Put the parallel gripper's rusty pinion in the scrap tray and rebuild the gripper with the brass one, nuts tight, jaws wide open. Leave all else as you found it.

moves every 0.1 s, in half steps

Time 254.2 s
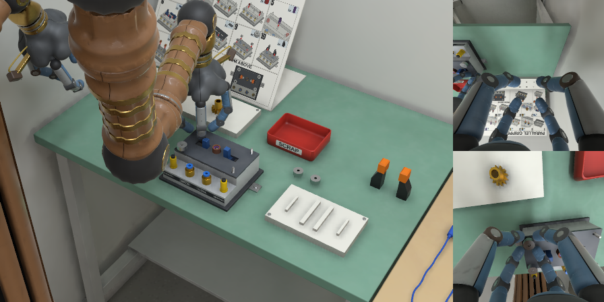C541 R486756564501600500507500400030t500476678i525500679m500525679r475500679e463687462 L417720570526588538406533488050t500535679i535500679m500465679r466500679e346678455

Rt500504500i495500500m500495500r505500500
Rt500504501i495500500m500495500r500500499
Rt500501499i497500498m500496498r505500497
Rt500504497i491500495m500491495r510501495
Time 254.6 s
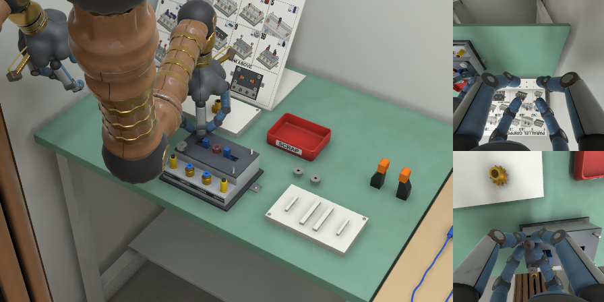C541 R486756564501600500507500400021t500480679i520500679m499520679r479500678e463687462 L417720570527588538406533488050t500535679i535500679m500465679r466500679e346678455

Rt500508494i486500491m501486491r515500492
Rt500506496i490501494m501489493r510500495
Rm501490494r509500496
Rm501490495
Rt500505498
hold
R500496498502488500500
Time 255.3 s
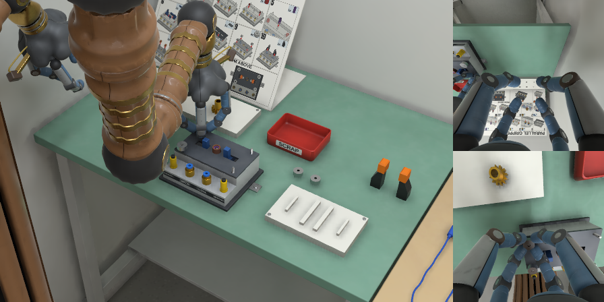C541 R486756564501600500507500400019t500481677i520500678m499519678r482500677e463687462 L417720570527588538406533488050t500535679i535500679m500465679r466500679e346678455

R500498498502468500500
R500498496500442500500
R500496498500420500500t500506497i489500495m502488494r510500495
R500498498500406500500t500508496i487500493m503486492r512500493
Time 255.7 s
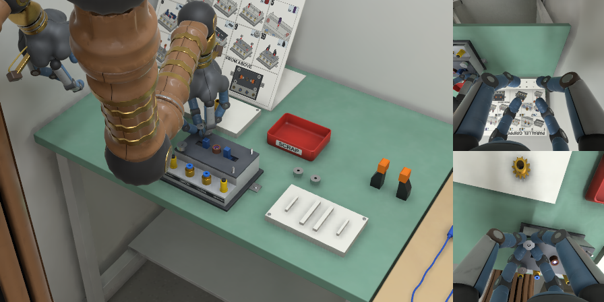C541 R486756564501600500546500411019t500481677i520500678m499519678r482499677e464688462 L417720570527588538406533488050t500535679i535500679m500465679r466500679e346678455

R500498498500402500500t500509495i485500492m503484491r514500492
R500496498500402500500
R500496498500404500500
R500496498500404500500
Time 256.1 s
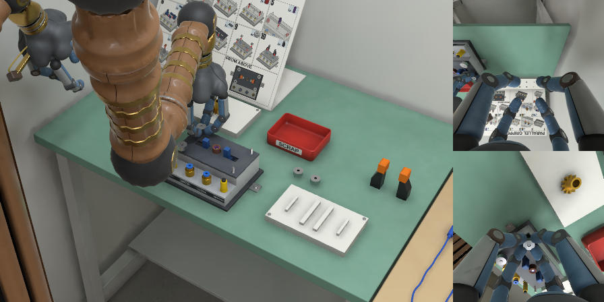C541 R486756564501600500594499467018t500481677i519500678m499519678r482500677e467688461 L417720570527588538406533488050t500535679i535500679m500465679r466500679e346678455

R500496500500402500500
R500498500500402500500
R500496500502402500500
R500496500500402502500
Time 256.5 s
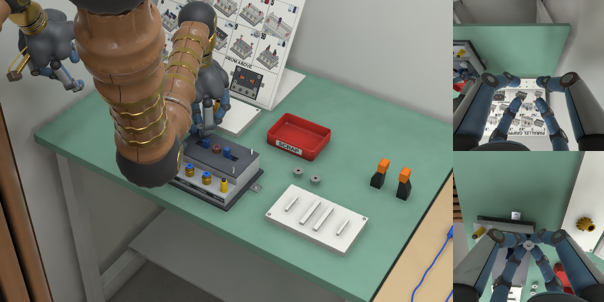C541 R486756564500600501592499540018t500481677i519500678m499519678r482500677e469688460 L417720570527588538406533488050t500535679i535500679m500465679r466500679e346678455

R500496500500404500500
R500496500500404500500
R498496500500402500500m504486492
R498496500500402500500
